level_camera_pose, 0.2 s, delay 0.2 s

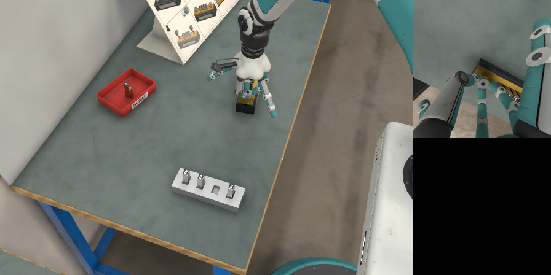R 116 861 822, -1 100 0, 63 1 78, 22, tips 0 -16 148, 112 -36 130, 13 16 149, -11 16 149, -113 -37 129. Base. Camera 1783, 0 80 61, 100 0 0
R529715456499600500563501578022t500500500i500500500m500500500r500500500l500500500 B500500500

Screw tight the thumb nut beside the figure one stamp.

R529715456500600500600500509007t500508496m497498498r501496499
